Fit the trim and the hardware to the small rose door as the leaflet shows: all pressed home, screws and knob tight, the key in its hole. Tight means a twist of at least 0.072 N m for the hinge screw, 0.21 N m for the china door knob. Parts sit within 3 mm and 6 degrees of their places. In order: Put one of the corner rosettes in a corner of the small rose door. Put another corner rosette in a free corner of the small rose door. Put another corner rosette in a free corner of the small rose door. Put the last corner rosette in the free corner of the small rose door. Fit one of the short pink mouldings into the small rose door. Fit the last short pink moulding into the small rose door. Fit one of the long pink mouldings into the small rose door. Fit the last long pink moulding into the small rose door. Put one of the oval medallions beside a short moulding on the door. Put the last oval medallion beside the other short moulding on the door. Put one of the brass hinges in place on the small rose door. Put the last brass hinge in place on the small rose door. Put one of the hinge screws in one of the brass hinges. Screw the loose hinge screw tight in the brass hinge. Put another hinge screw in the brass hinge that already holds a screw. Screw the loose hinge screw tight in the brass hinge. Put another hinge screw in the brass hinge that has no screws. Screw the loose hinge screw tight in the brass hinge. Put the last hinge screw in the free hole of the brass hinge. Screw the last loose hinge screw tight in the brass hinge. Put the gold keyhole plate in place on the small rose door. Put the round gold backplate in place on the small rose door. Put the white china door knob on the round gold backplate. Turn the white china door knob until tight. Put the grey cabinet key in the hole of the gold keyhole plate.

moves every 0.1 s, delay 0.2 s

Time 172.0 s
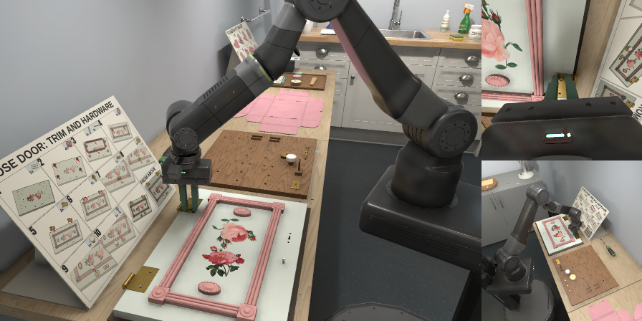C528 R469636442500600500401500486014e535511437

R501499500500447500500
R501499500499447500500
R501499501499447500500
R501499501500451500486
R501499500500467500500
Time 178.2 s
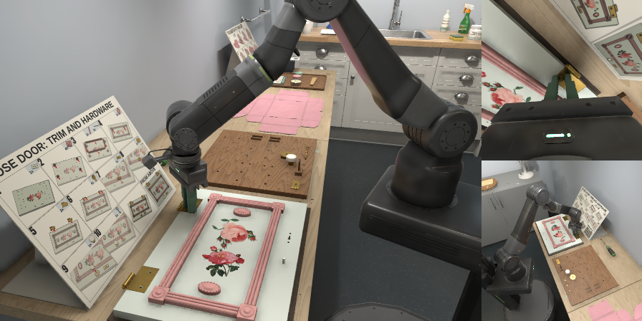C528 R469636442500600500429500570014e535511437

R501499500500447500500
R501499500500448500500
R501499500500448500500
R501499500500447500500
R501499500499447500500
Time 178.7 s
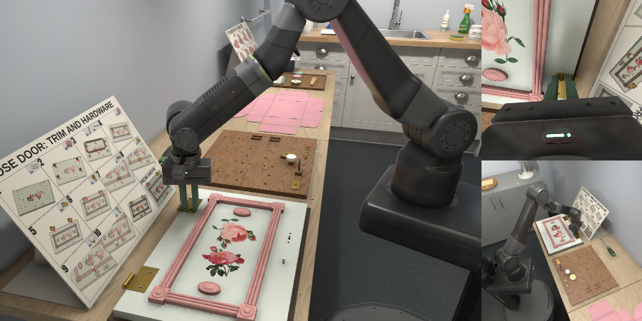C528 R469636442500600500403500477014e535511437

R501499500499447500500
R502499501500447500500
R502499501500451501486
R501499500500467501500
R501499500500485500500
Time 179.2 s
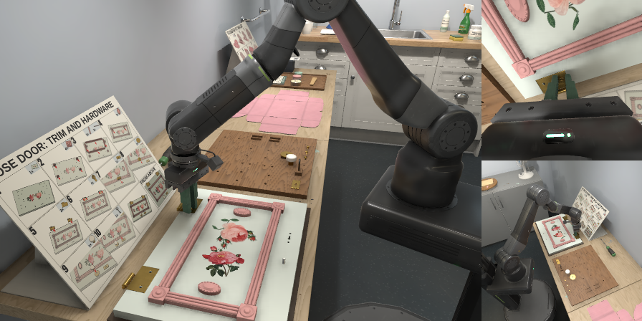C528 R469636442500600500469500405014e535511437

R501499500500495500500
hold
hold
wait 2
R501499500500522500500
R501499500500544500500
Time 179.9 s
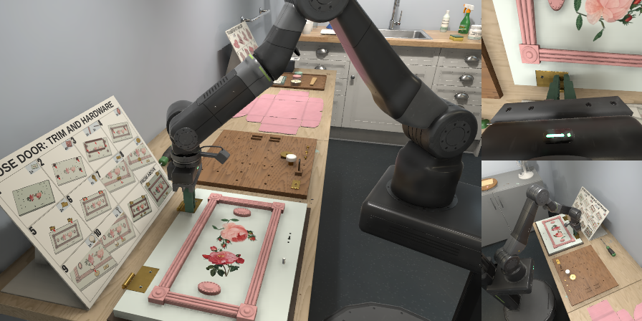C528 R469636442500600500491500400008e535511437

R501499500500550500500
R501499500500550500500
R501499500500551500500
R501499500500551500500
R501499500500551500500
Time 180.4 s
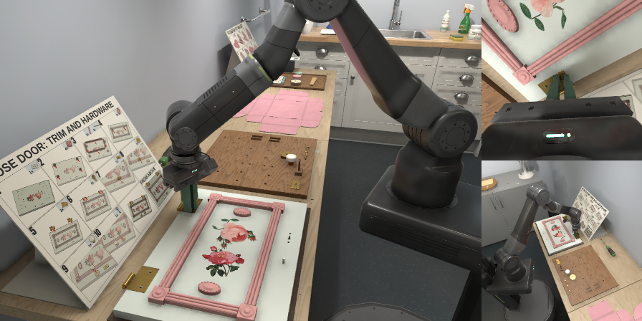C528 R469636442500600500421500439008e535511437

R501499500500551500500
R501499500500551500500
R501499500500551500500
R501499500501551500500
R501499500501551500500
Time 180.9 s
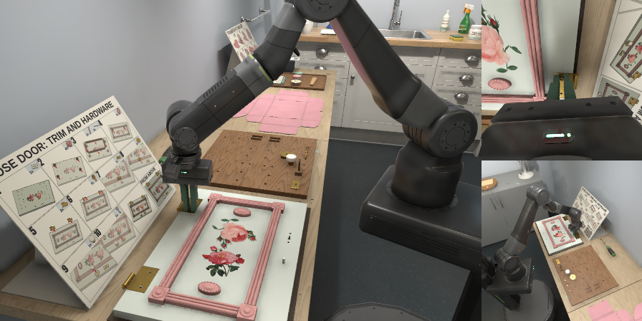C528 R469636442500600500405500532008e535511437

R501499500500551501500
R501499500500551501500
R501499500500551500500
R501499500500551500500
R501499500500551500500
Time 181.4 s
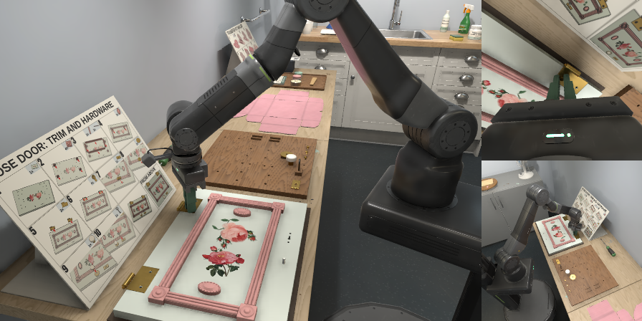C528 R469636442500600500474500597008e535512437

R501498500500551501500
R501498500500551501500
R501498500500551500500
R501498500500551500500
R501498500500551500500
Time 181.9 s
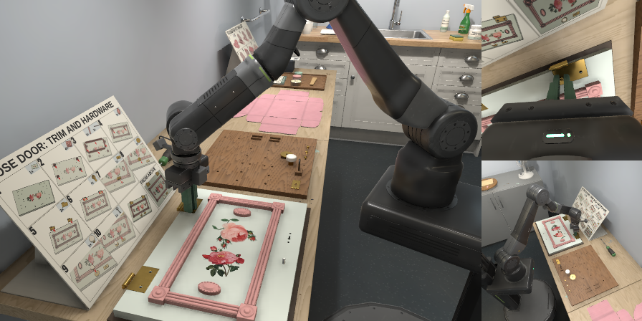C528 R469636442500600500566500575008e535511437

R501498500500550500500
R501499500500548500500
R501499500500537501500
R501500500500524501500
R501500500500518500500
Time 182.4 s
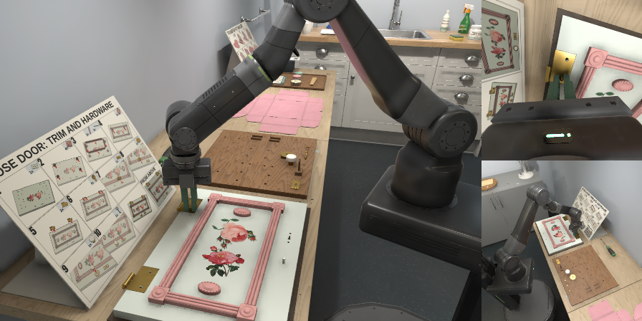C528 R469636442501600500600499492008e535511437

R501500500500517500500
R501500500500518500500
R501500500500518500500
R501500501500517500500
R501500501500517500500
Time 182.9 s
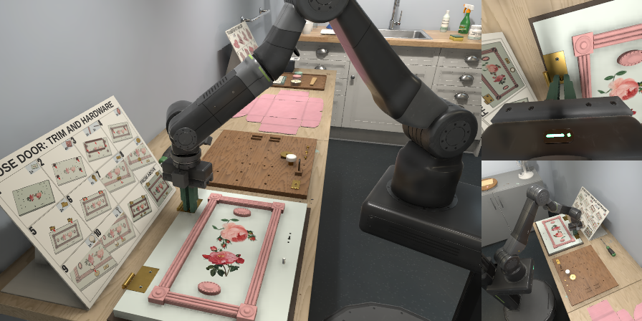C528 R469636442501600500590499457008e535512437

R501501501500518500500
R501501501500518500500
R501501500500517501500
R501501500501517501500
R501500501501517500500
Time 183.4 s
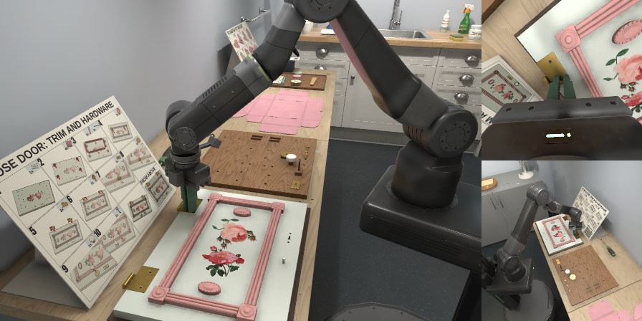C528 R469636442501600499571499430007e535512437

R502499501500517500515
R502499501500513500507
R502499500500508500500
R501499500500504500500
hold
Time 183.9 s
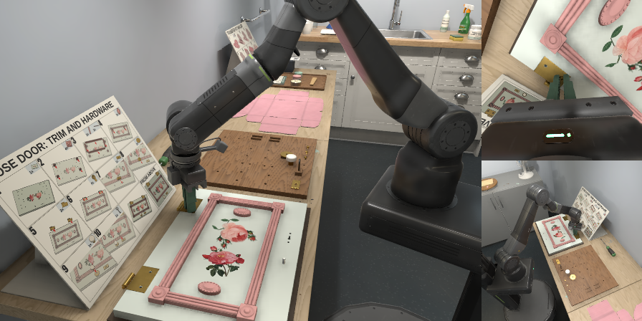C528 R469636442500600500549500413007e535511437

hold
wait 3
R502491500500498500500
R503481501500496500500
R507470505500492500500
R514465512500488500504
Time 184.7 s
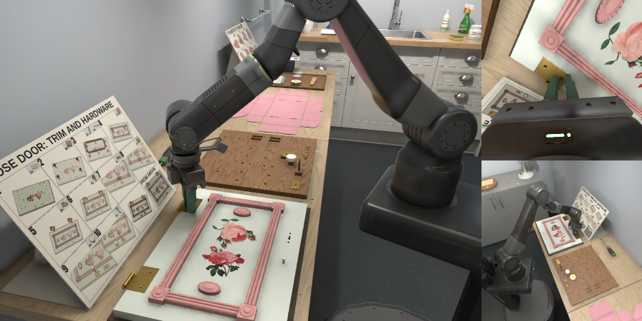C528 R469633442501600500549500413014e537509438

R525473521500486500500
R535485530500485500500
R539494533500484500500
R540497534500484500500
R540499534500485500500
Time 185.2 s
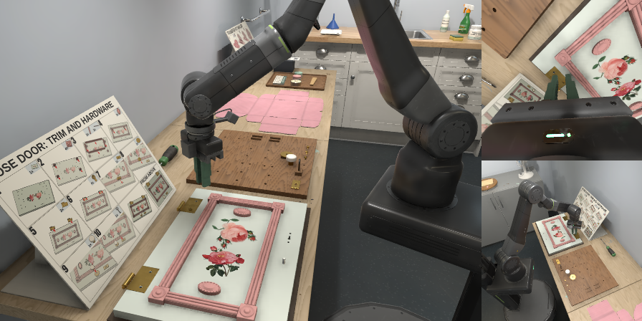C528 R482620453500600500569500427018e550497445

R540499533500485500500
R540499533500485500500
R540499534500484500500
R539499534500484499500
R539499533501485499500
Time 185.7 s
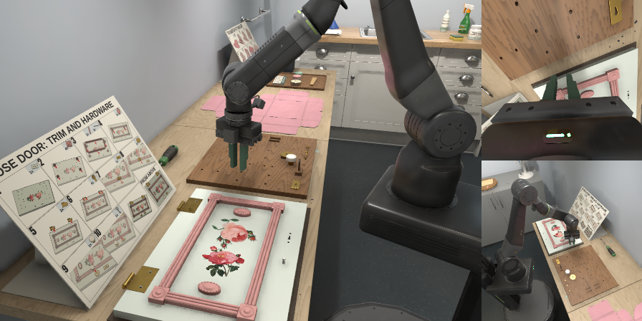C528 R503620472500600499587500451018e561490455

R540500533501485500500
R540500534500484500500
R540499534500484500500
R539499534501485500500
R540500533501485499500
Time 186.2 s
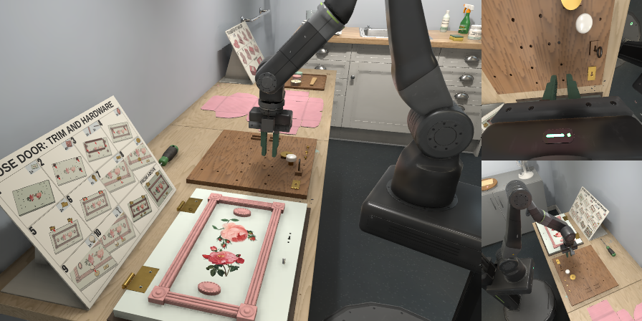C528 R525620491500600499598500479018e571485464

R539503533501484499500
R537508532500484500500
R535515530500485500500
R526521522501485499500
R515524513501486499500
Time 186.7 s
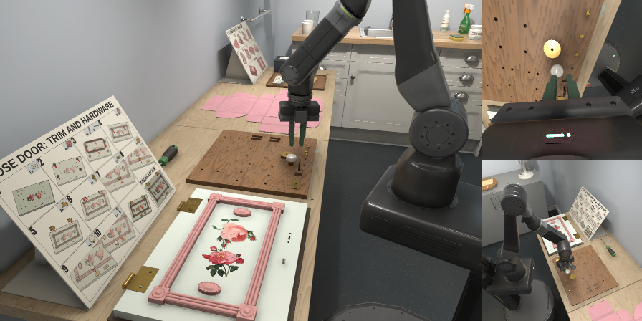C528 R546623509499600499600501509018e576485475

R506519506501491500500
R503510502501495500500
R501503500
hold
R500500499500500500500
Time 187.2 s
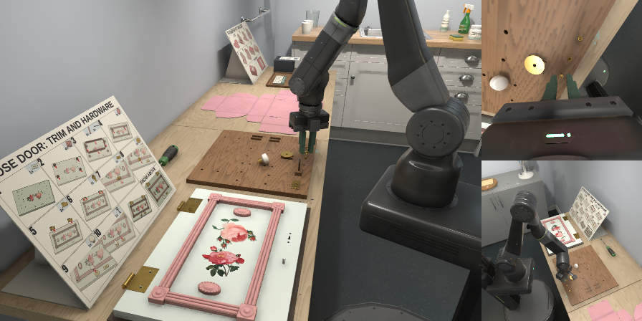C528 R552632515500600500596500527018e571489482

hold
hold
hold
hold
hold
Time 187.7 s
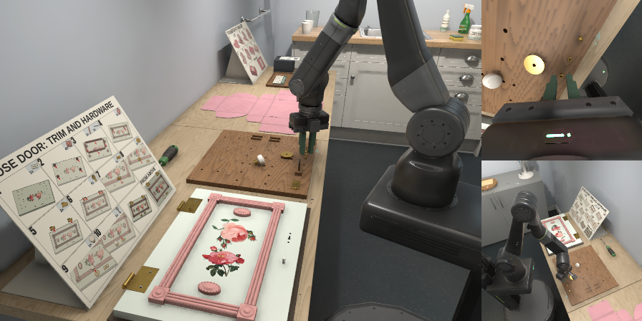C528 R551632514500600500596500528018e570489482

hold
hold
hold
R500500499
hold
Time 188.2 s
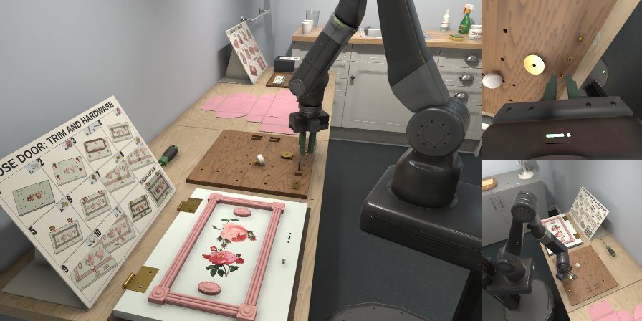C528 R551632514500600500596500527018e570489482

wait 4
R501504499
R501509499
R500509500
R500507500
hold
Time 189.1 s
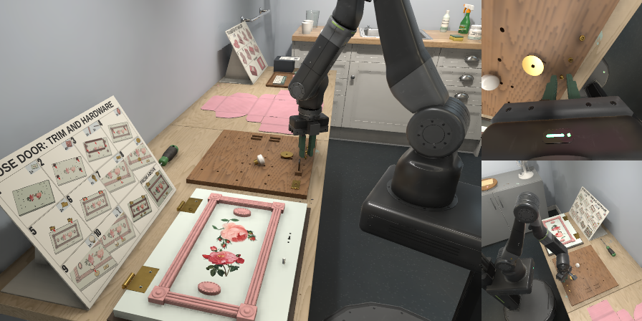C528 R551635514500600500596500527018e568491483

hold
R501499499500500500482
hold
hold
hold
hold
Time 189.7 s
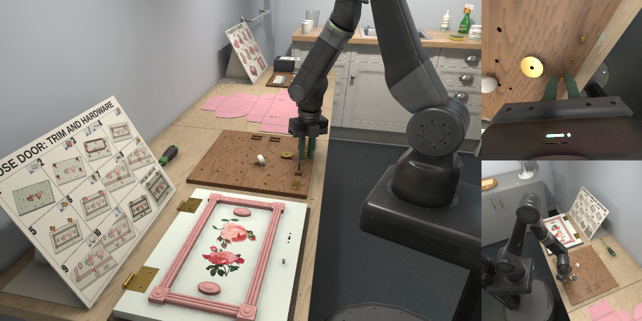C528 R551636514500600500596500527008e567492484

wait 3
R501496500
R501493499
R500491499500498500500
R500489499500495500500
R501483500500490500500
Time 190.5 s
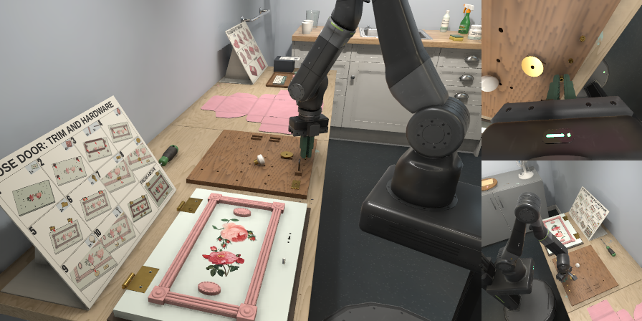C528 R551634514500600500596500528008e569490482

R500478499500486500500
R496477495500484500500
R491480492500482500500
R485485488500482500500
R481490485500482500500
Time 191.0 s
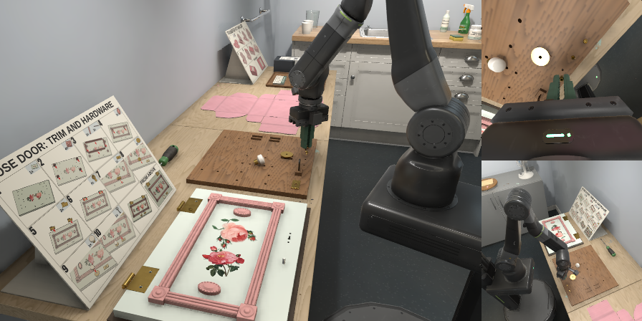C528 R550624513500600500587500550008e577485475

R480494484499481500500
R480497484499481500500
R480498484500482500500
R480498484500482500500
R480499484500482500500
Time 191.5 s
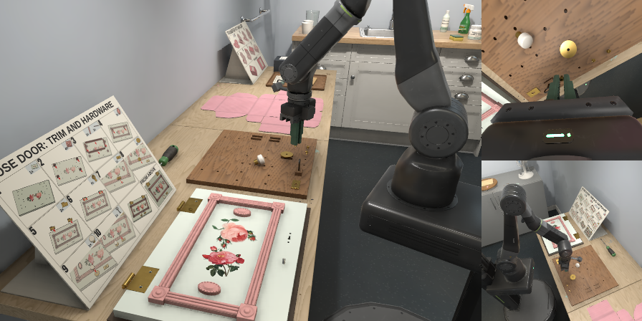C528 R539620505501600500563499577008e575484469

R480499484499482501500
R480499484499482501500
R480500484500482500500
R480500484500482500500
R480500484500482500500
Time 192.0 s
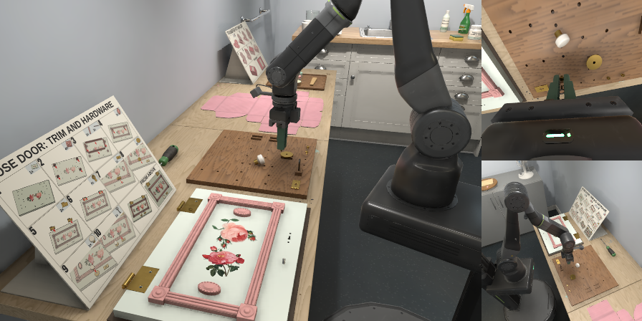C528 R528620496501600500533500594008e570485465

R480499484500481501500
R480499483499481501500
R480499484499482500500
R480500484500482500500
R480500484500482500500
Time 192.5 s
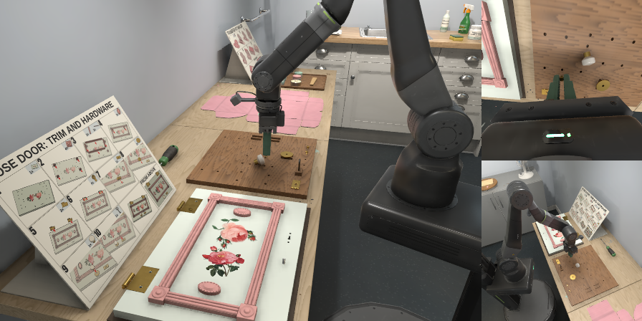C528 R516620487501600500497500600008e565488460

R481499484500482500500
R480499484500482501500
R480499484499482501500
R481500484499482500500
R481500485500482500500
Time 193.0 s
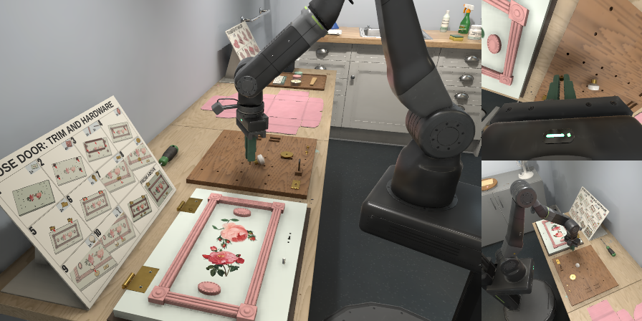C528 R505620477500600500463500593008e559490456

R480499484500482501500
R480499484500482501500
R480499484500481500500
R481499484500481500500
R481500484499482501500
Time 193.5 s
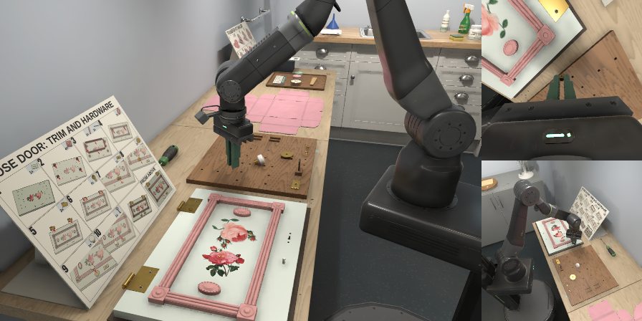C528 R493620469500600500433500574008e553494451

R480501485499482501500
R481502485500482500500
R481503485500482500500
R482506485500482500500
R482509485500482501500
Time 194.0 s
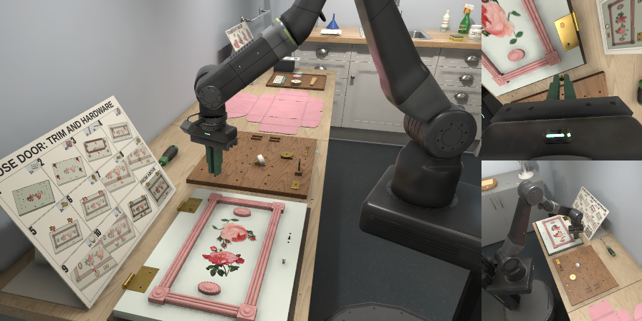C528 R482621460501600500411500546008e547499447

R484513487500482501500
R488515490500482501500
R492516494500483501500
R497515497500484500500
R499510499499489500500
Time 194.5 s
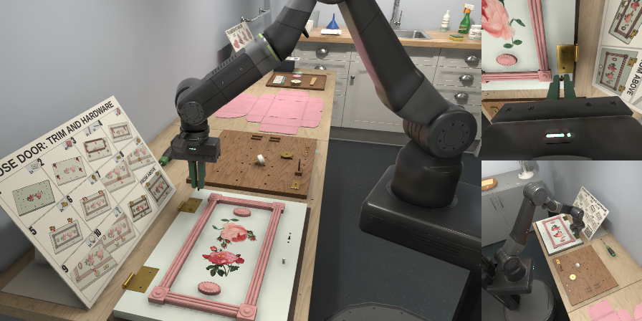C528 R472628452500600500401500512008e539506443

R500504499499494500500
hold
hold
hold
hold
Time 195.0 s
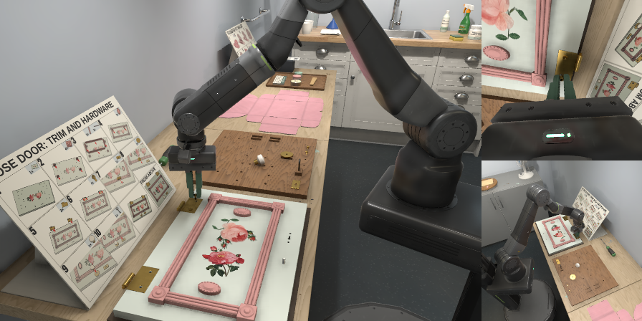C528 R472632452500600500400500497008e537508443

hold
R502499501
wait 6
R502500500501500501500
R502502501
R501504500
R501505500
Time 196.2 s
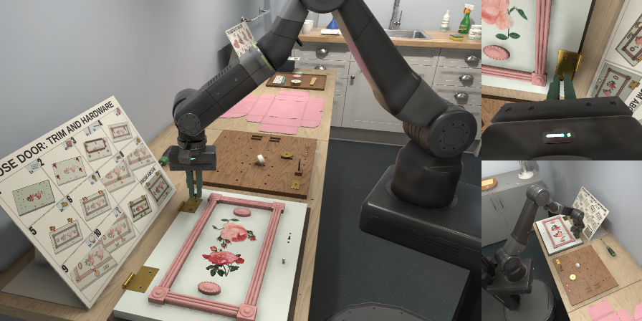C528 R472632452500600500400500497008e537508443

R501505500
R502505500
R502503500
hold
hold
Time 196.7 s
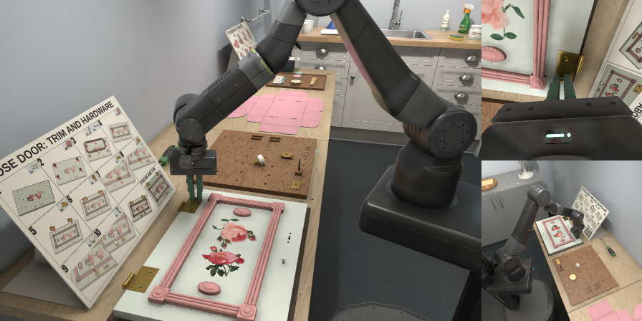C528 R472635452500600501400500497008e536510443

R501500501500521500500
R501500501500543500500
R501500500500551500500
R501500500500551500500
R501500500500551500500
